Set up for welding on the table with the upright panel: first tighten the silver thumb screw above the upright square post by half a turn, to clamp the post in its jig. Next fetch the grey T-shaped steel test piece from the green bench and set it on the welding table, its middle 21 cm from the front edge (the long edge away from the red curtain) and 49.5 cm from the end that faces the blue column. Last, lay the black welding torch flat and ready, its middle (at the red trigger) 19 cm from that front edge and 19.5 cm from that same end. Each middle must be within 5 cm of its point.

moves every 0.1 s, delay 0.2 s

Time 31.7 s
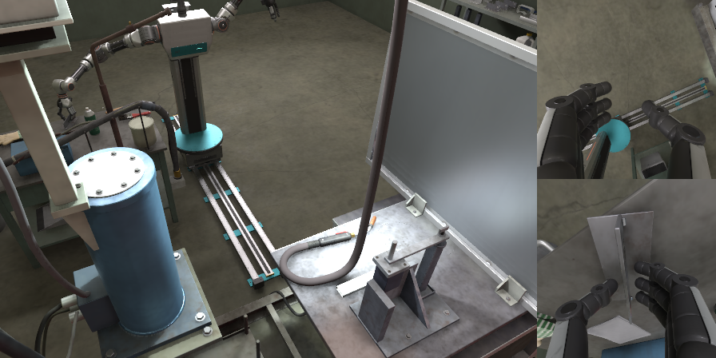C541 R157876841500597476600500500020t500480645i523518646m500518646r477518646e208792920 L512734935533594501497502400039t500529645i523472647m500473646r477472647e473696999

Rt500505500i500495500m500495500r500495500
Rt500505500i500495500m500495500r500495500
Rt500505500i500495500m500495500r500495500
Rt500505500i500495500m500495500r500495500
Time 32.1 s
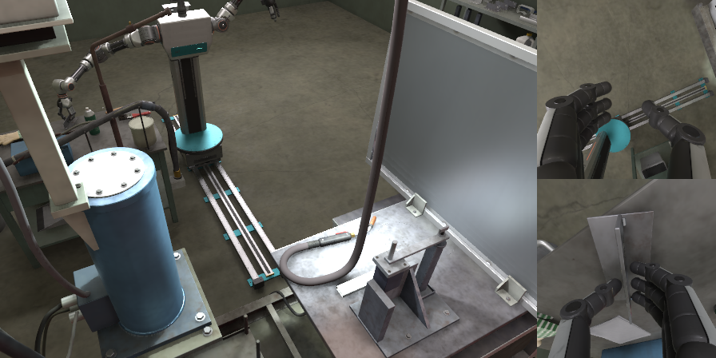C541 R157876841500597476600500500010t500485645i523513647m500513647r477513647e208792920 L512734935533594501497502400039t500529645i523472647m500473646r477472647e473696999

Rt500505500i500495500m500495500r500495500
Rt500501500i500499500m500499500r500499500
Rt500511494i500494497m500494497r500494497
Rt500523487i500488494m500488494r500487494
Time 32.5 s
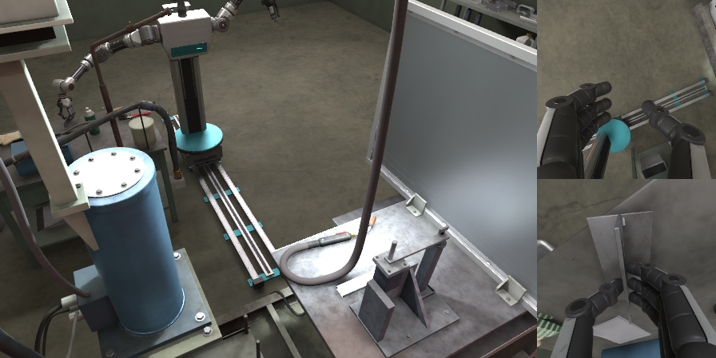C541 R157875841500597476600500501001t500490645i523508647m500509647r477509647e208792920 L512734935533594501497502400039t500529645i523472647m500473646r477472647e473696999

Rt500530480i500483491m500483491r500482491
hold
Ri500483492m500483492r500482491
R501496502
R503491505
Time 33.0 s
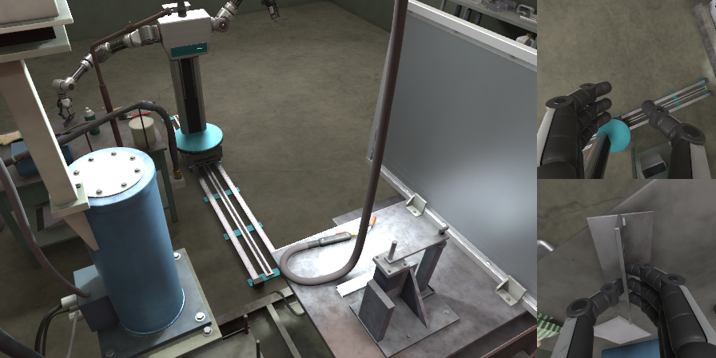C541 R157876841500597476600500501000t500492644i523507646m500507646r477508646e208792920 L511734935533594501497502400039t500529645i523472647m500473646r477472647e473696999

R505483510e498498519
R507474515
R509464521
R512457524
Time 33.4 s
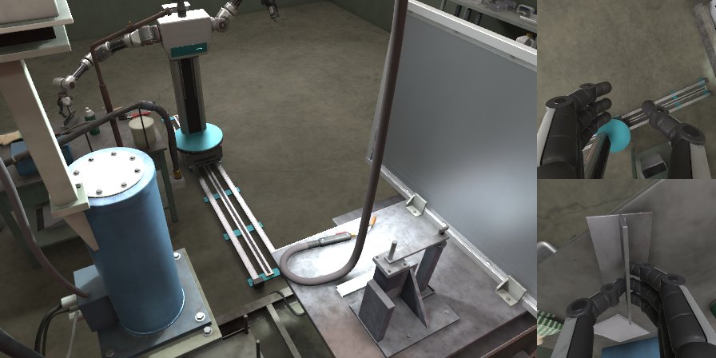C541 R158872843500597477600500500000t500492644i523508647m500508646r477508646e207791925 L511734935533594501497502400039t500529645i523472647m500473646r477472647e473696999

R513454525e502489537
R513454524
R517454521
R524454517501499499500e504489527
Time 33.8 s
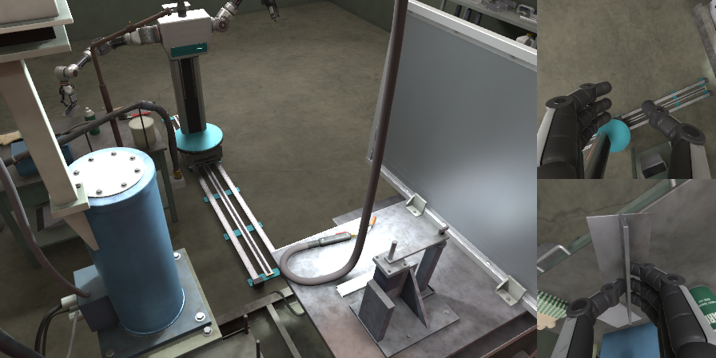C541 R162858852500597476600501500000t500492644i523508647m500508646r477508646e207786941 L511734935533594501497502400039t500529645i523472647m500473646r477472647e473696999

R534460509500497499500
R543470498500496499500
R548477489501496499500t500527482i500482490m500482491
R549482484500495499500e499498497
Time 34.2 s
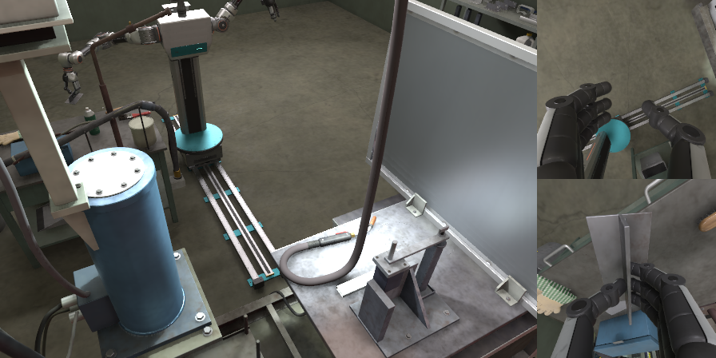C541 R171838861500597477600501501000t500492644i523508647m500508646r477508646e209781954 L511734935533594501497502400039t500529645i523472647m500473646r477472647e473696999

R549484484500494499500
R549483485500495499500e496498491
R549483485500495499500
R549483484500495499500
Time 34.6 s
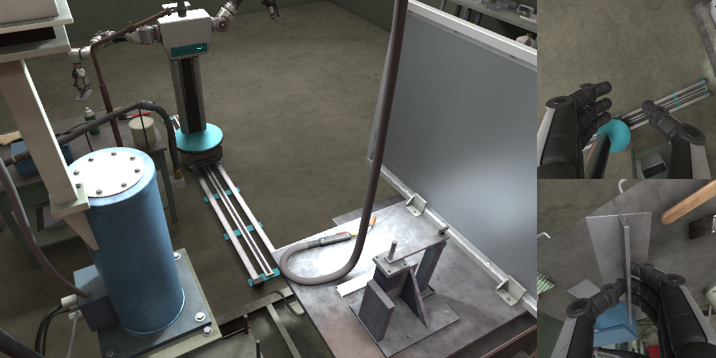C541 R194828855501597477600501509000t500492644i523507646m500508646r477508646e209779955 L511734935533594501497502400039t500529645i523472647m500473646r477472647e473696999

R549483484500495499500e495497480
R550484484500495499500
R550483484500495499500e494496473
R550483485500494499500
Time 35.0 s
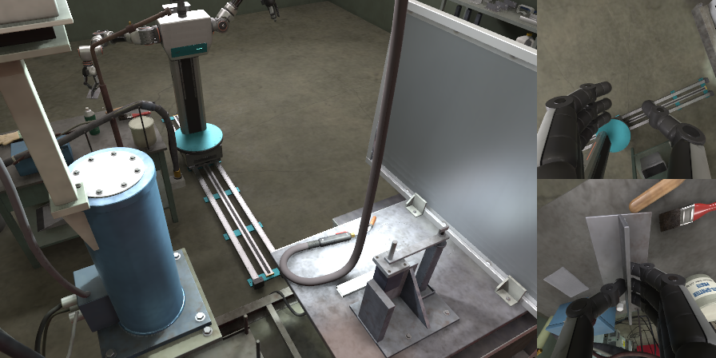C541 R216821849503597477599501516000t500492644i523508646m500508646r477508646e206778948 L511734935533594501497502400039t500529645i523472647m500473646r477472647e472696999

R550482484500494499500
R550483483500495499500e495494460
R549483483500495499500
R548482484500495499500t500527483i500482491
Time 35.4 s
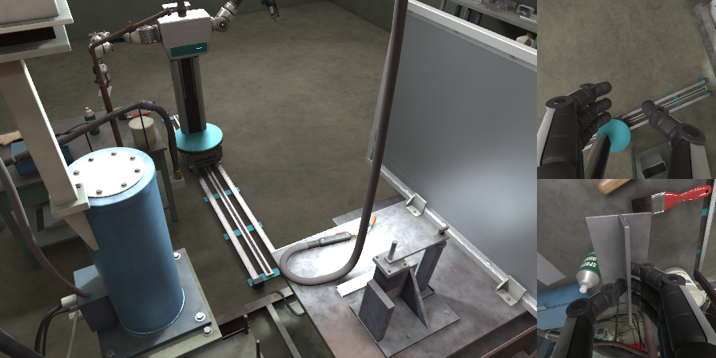C541 R238814842505597477597500524000t500492644i523508646m500508646r477508646e204774935 L511734935533594501497502400039t500529645i523472647m500473646r477472647e473696999

R549481484500495499500
R550481484500495499500e505490449
R549482485500495500500
R548482485500495500500
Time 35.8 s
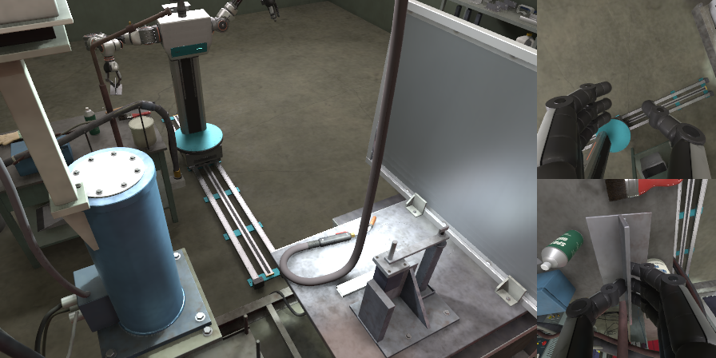C541 R257808836507597478595500530000t500492644i523508646m500508646r477508646e204770915 L511734935533594501497502400039t500529645i523472647m500473646r477472647e473696999

R548481484500495499500
R548481483500495499500
R548482483500495500500
R548484484500495500500e526481454
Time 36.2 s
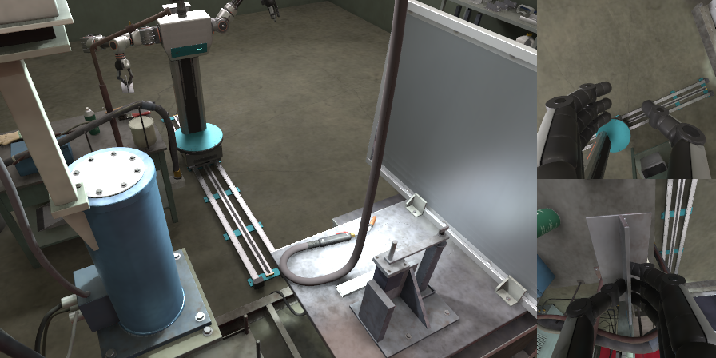C541 R282799829509597479592500538000t500492644i523508646m500508646r477508646e210764891 L511734935533594501497502400039t500529645i523472647m500473646r477472647e472697999

R549485485500494499500
R549485485499493499500e532481460
R550487486499491500500
R550489486500489500500
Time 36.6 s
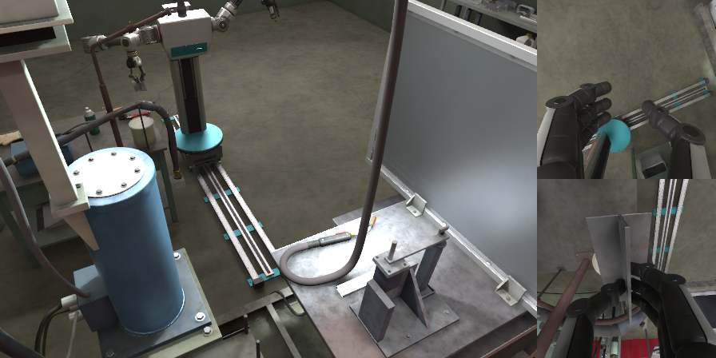C541 R304792821511597480589500546000t500493644i523508646m500508646r477508646e222756870 L511734935533594501497503400039t500529645i523472647m500473646r477472647e473696999

R550493486500488499500e537487469
R551495485499487499500t500526484
R552498485499485500500
R552501487499484500500
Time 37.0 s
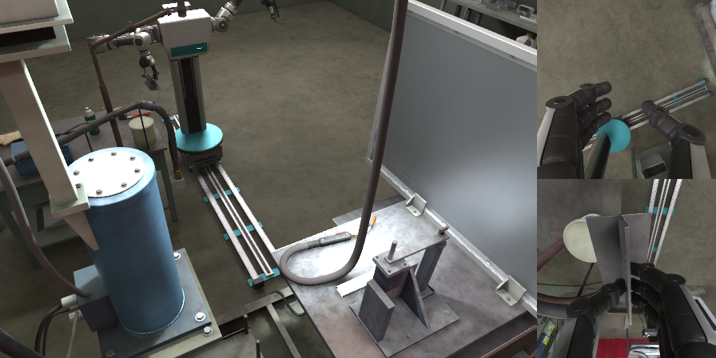C541 R327789815514597482581499559000t500493644i523508646m500508646r477508646e239749854 L512734935533594501497502400039t500529645i523472647m500473646r477472647e473696999

R551504488500483499500e540496479
R548505488500482499500
R541505490499483499500
R532503492499486499500
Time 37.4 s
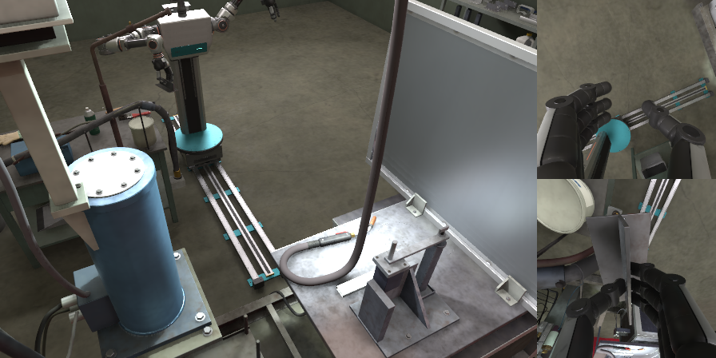C541 R348789810517597485567500575000t500493644i523507646m500508646r477508646e258746843 L512734935533594501497503400039t500529645i523472647m500473646r477472647e473696999

R519500495499491499500
R507498498
hold
hold
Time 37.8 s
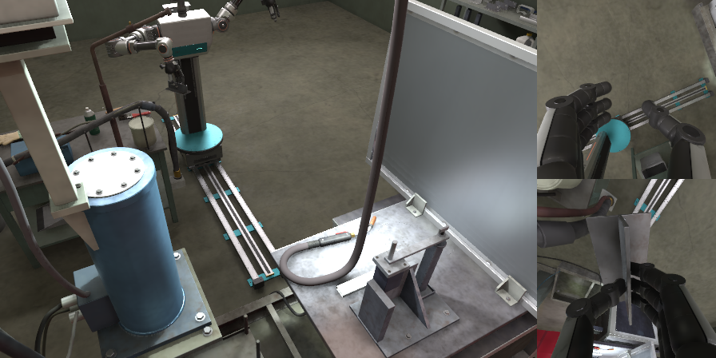C541 R366792806521597490547499588000t500493644i523507646m500507646r477508646e271747838 L512734935533594501497502400039t500529645i523472647m500473646r477472647e473696999

hold
hold
hold
Rt500526485i500481490m500481490 B502500501
B505500502
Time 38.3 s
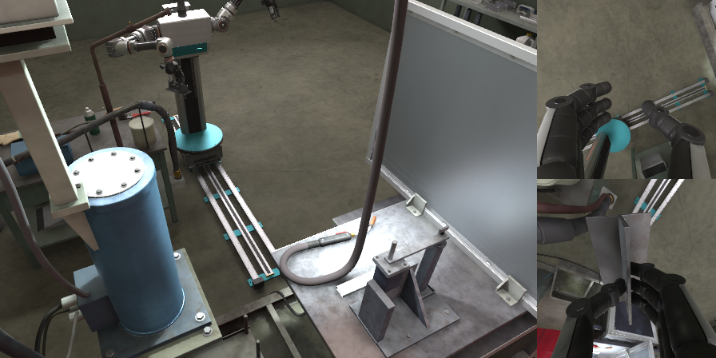C541 R366792806521597490546499589000t500493644i523507646m500507646r477508646e271747838 L512734935533594501497502400039t500529645i523472647m500473646r477472647e473696999

B509501503
B512501504
B516500506
B520500507
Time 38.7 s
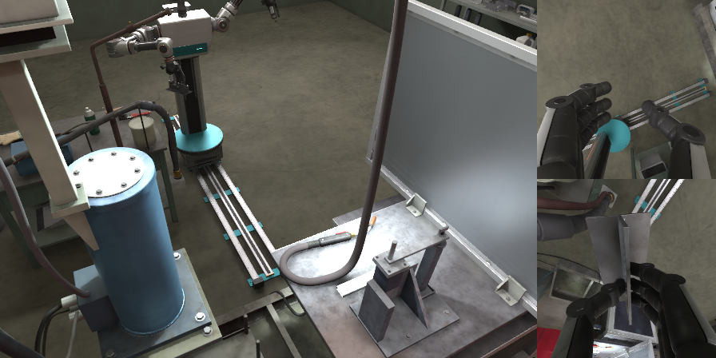C541 R367792804521597490546499589000t500492644i523507646m500507646r477507646e273747836 L512733935533594501497502400039t500529645i523472647m500473646r477472647e473696999

B523501508
B526501509
B530500510
B533500512
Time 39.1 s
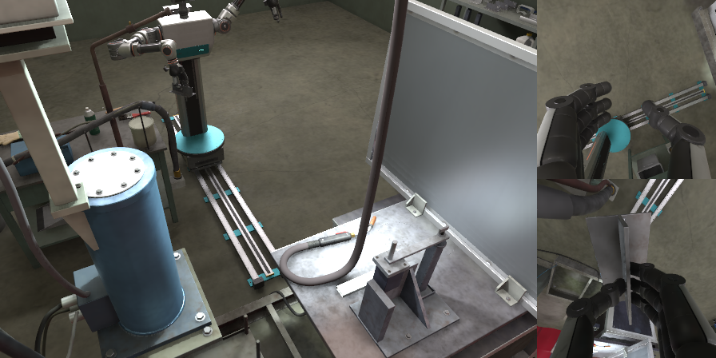C541 R374792797522597490544499590000t500492644i523507646m500507646r477507646e280747827 L517733930533594502499502400039t500529645i523472647m500473646r477472647e476696999

B536500513
B539500514
B543499515
B546498516
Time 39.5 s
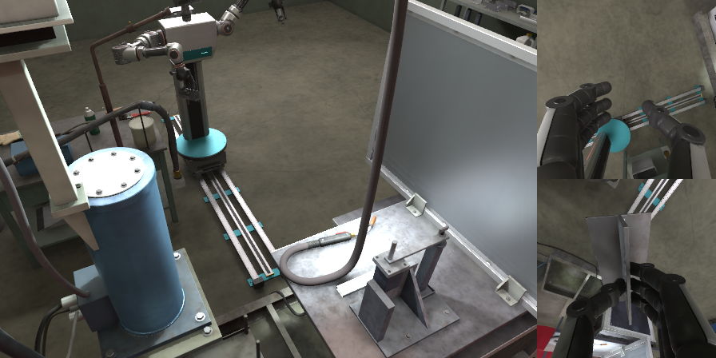C541 R387792785522597491541499591000t500492644i523507646m500507646r477507646e291747811 L524734923533594503503502400039t500529645i523472647m500473646r477472647e481696998

B549498516
B551498517
B554497519
B556495520
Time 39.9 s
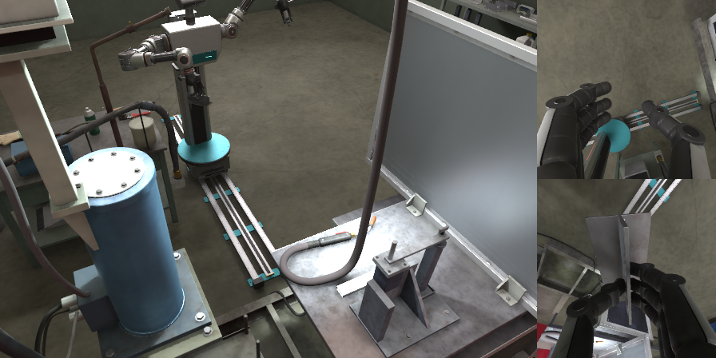C541 R404792768522597492536499593000t500492644i523507646m500507646r477507646e307747789 L534734913533594505508502400039t500529645i523472647m500473646r477472647e487696986

B559494520
B561493521
B563491522
B565491522
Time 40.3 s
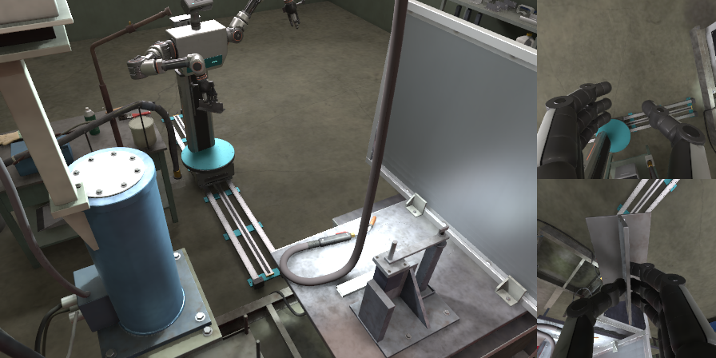C541 R422792751523597493531499595000t500492644i523507646m500507646r477507646e326747763 L545734902533594506513502401039t500529645i523472647m500473646r477472647e495696971

B566490522
B567487523
B569486524
B570485524
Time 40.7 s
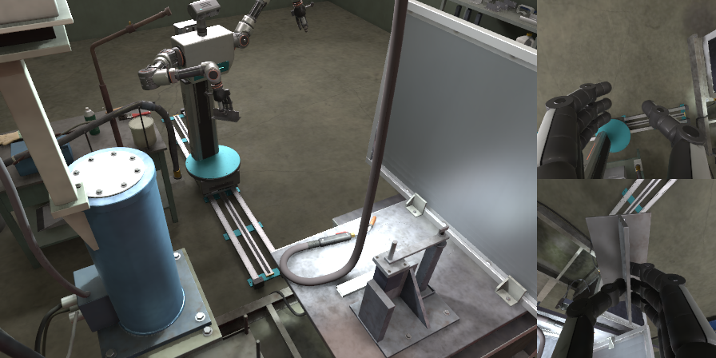C541 R449792725523597495524499597000t500492644i523507646m500507646r477507646e349747734 L560734886532594509521502402039t500529645i523472647m500473646r477472647e503696952

B571483524
B571481524
B571480525
B571479525
